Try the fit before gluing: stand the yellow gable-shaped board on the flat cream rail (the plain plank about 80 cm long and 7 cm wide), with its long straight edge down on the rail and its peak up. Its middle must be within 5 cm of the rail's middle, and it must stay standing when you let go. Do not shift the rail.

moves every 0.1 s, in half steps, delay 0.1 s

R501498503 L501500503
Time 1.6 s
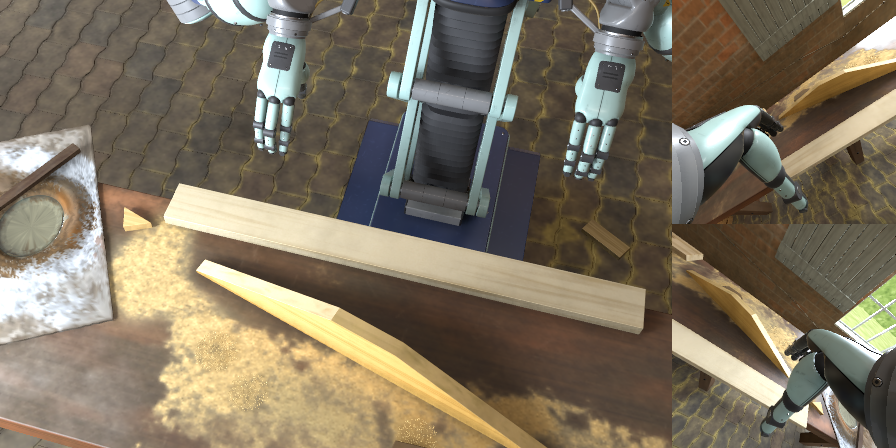C556 R475735455499600500473500404096t515488623i521606624m504606625r487607622e431730529 L581725437500600500526500597096t515512623i521394624m504394625r487393622e662712469

R504498497t500503501i500497501m500496500r500496500
R507500488t500507501i500493501m500493500r500493500e510496482
R513502473498502499500t500510501i500490501m500490500r500490500e512486474
R519502458499504497500t500511500i500490500m500489500r500490500e521490461
R525504441497504496500t500510500i500490500m500489500r500489500e537498445
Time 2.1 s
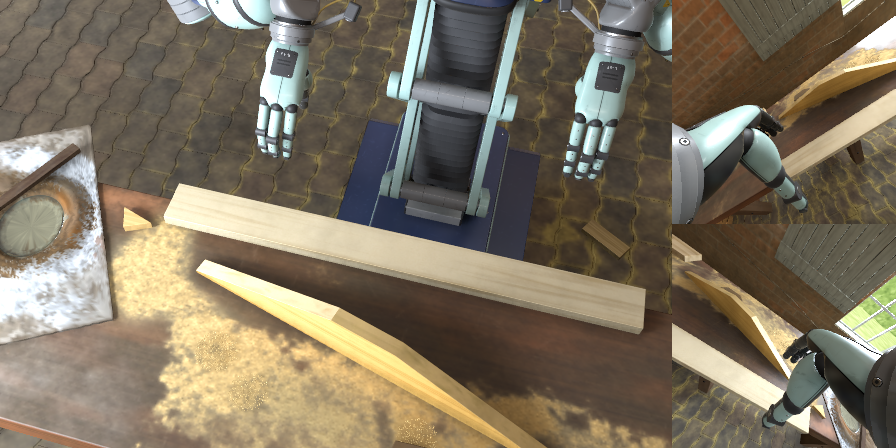C556 R477735451500600500472500404085t515497624i521596626m504598625r488598622e432728527 L581725437500600500526500597096t515512623i521394624m504394625r487393622e662713469

R531506426497506496500t500502500i500499500m500499500r500494500e546502436 L501496503
R537510415497506496500t500512501i500493501m500496500r500494500
R539512407496506495500t500503500i500499500m500498500r500499500
R539512403496508495500t500503500i500497500m500495500r500498500
R539514400497510494500t500498499i500503499m500499500r500499500
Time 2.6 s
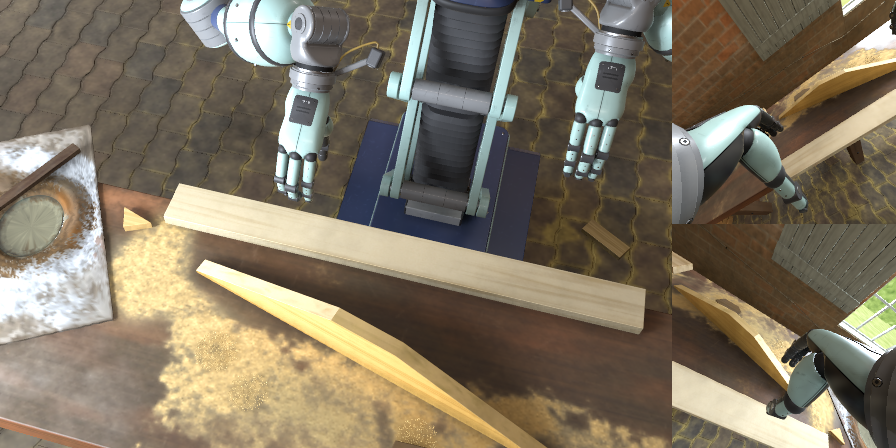C556 R485738429504600499468500405065t515508625i521588626m504589625r488588622e443727513 L581725437500600500526500597096t515512623i521394624m504394625r487393622e662712469

R539516400495510493500t500511500i500495500m500496500
R538516405494508494500t500501500i500500499m500499500
R536516413494508494500t500503500i500498500m500498500
R536520422494510494500t500494500m500501500
R532524429495510493500t500496500m500501500
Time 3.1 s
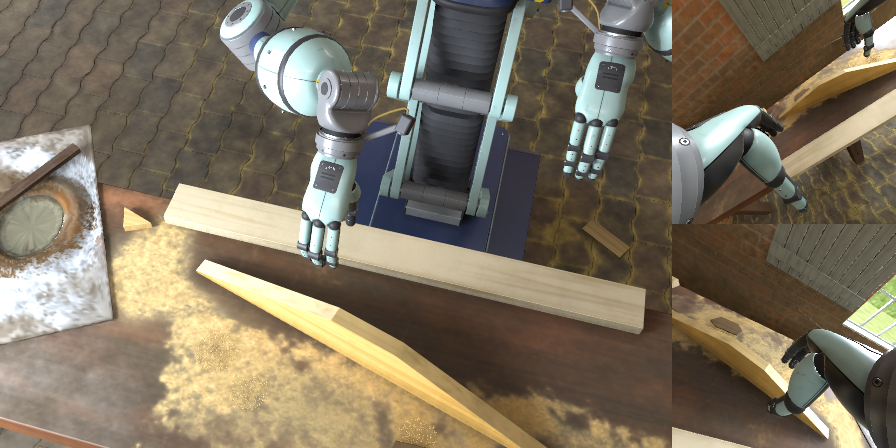C556 R496744401510599496459500409061t515510625i521587625m504586625r488587622e464725496 L581725437500600500526500597096t515512623i521394624m504394625r487393622e662712469

R528526433495510493500m500501500
R524526440495510493500m500499500
R521528452494510494500m500499500
R517526464494510494500
R514524474497508494500
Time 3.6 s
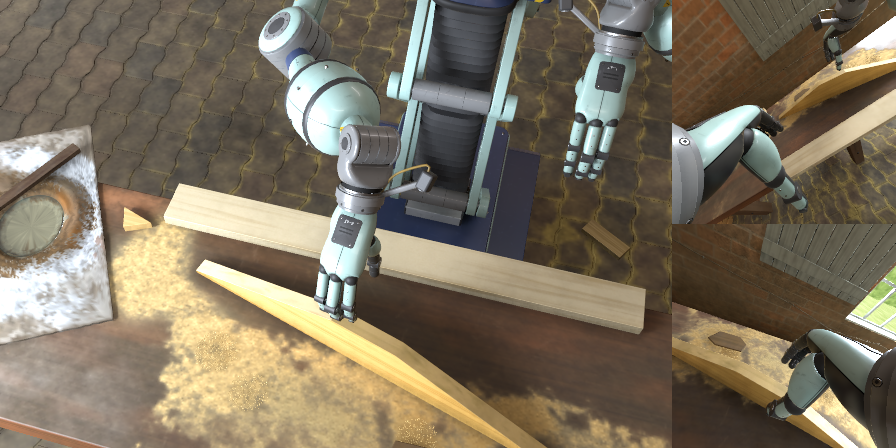C556 R503751385515598492451500413064t515507625i521587625m504586625r488587622e479723489 L581725437500600500526500597096t515512623i521394624m504394625r487393622e662712469

R510522482497506496500
R507520488496504498500
R506518494
R503514499498502499500
R503508504
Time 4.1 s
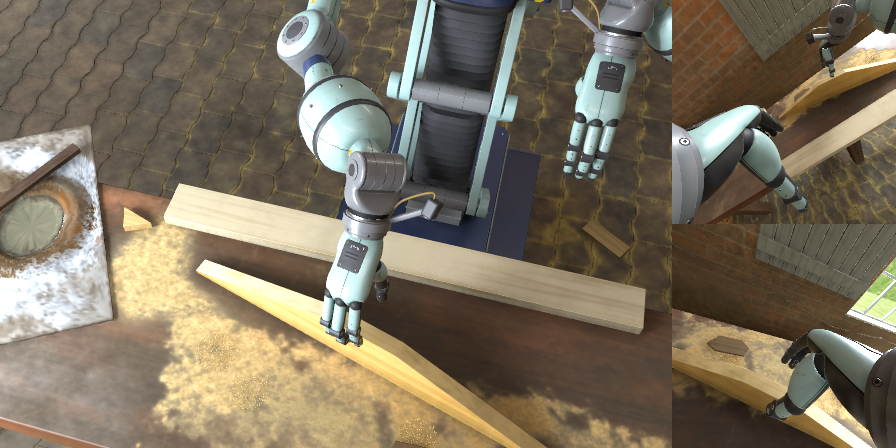C556 R504756380517598490448500414064t515507625i521587625m504586625r488587622e485723488 L581725437500600500526500597096t515512623i521394624m504394625r487393622e662712469

R503504506
hold
hold
R500498509
hold
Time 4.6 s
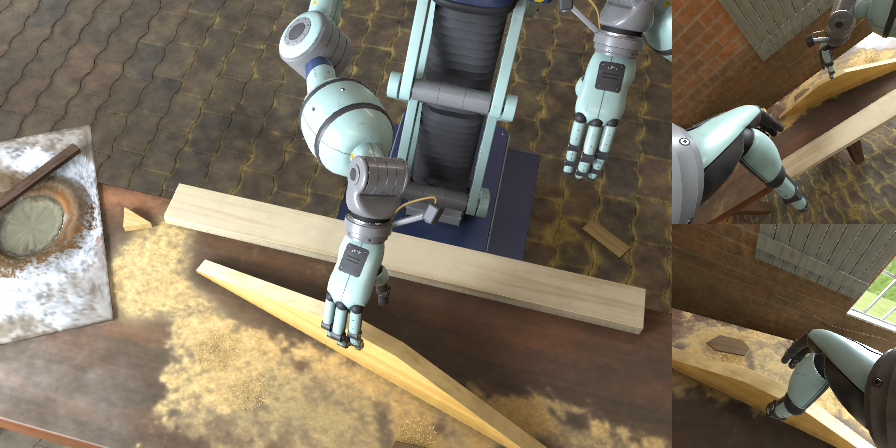C556 R505757380517598490448500415064t515507625i521587625m504586625r488587622e485724488 L581725437500600500526500597096t515512623i521394624m504394625r487393622e662712469

hold
R501502507
R501506507
R502514508
R502522508
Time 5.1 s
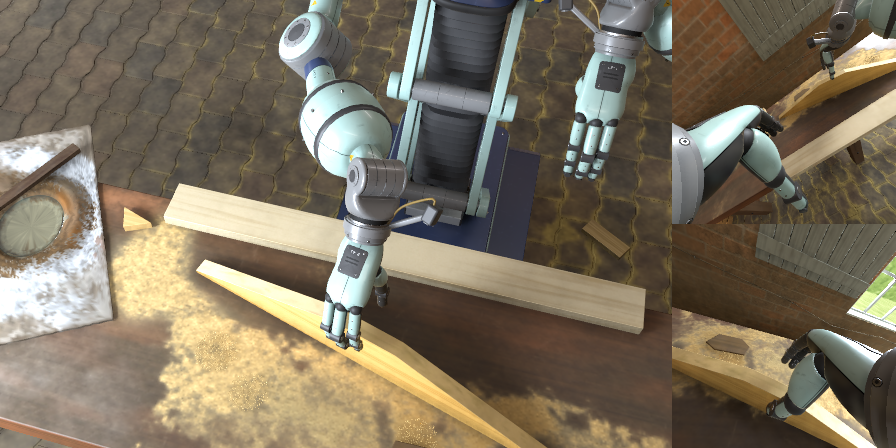C556 R505759380517598489448500415064t515507625i521587625m504586625r488587622e485724488 L581725437500600500526500597096t515512623i521394624m504394625r487393622e662712469

R502530508
R502532508
R501530507
R499530506
R501528507e527490492
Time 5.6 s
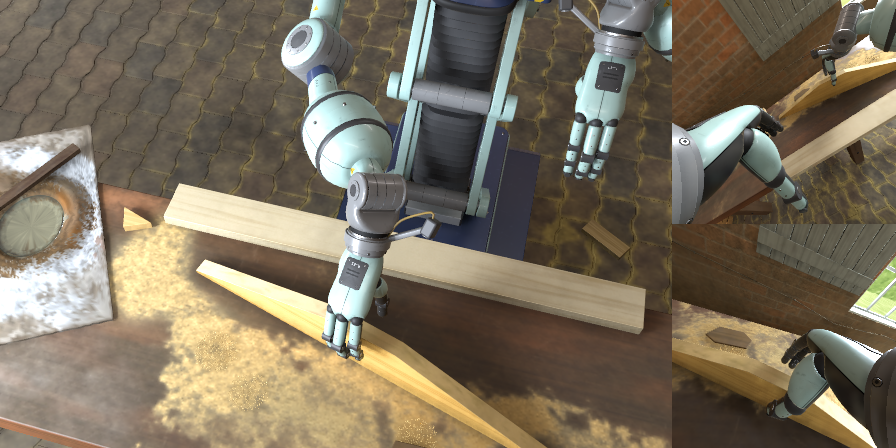C556 R505768380517598490448500415064t515507625i521587625m504586625r488587622e486728489 L581725437500600500526500597096t515512623i521394624m504394625r487393622e662712469

R502522508e525484488
R499512506e525482491
R500508509
R501502510
hold
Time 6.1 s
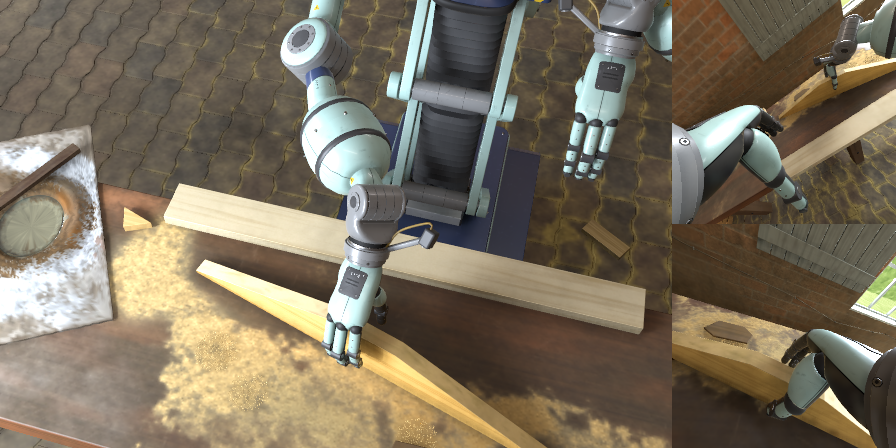C556 R505772380517598489448500415064t515507625i521587625m504586625r488587622e486728489 L581725437500600500526500597096t515512623i521394624m504394625r487393622e662712469

hold
hold
hold
hold
R503496511
